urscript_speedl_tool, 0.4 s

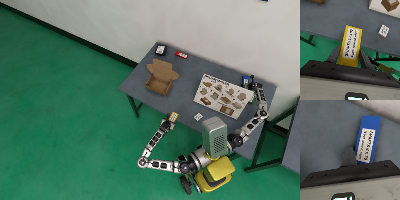R 796 1437 924, -13 79 60, 98 0 21, 0. L 62 1357 539, 33 75 58, 87 0 -50, 56. Base. Camera 1459, -8 87 49, 100 9 0

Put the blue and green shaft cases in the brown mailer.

speedl(in_tool([0.025, 0.002, -0.027, -0.06, 0.03, 0.07]), a=5) # right
rq_move(162) # right
speedl(in_tool([0.000, 0.000, 0.000, 0.00, 0.00, 0.00]), a=5) # left
rq_move(153) # left
set_base([0.000, 0.000, 0.000])
